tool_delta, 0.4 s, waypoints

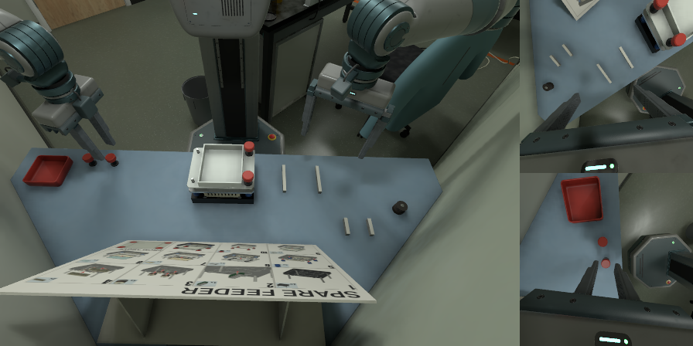R -380 513 417, 0 100 0, 26 0 97, 38. L 180 450 398, 0 100 0, -88 0 47, 128. Base. Camera 578, 2 83 56, 100 -2 0

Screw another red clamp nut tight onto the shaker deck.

R499500501500500500500 L500500500 B500500500
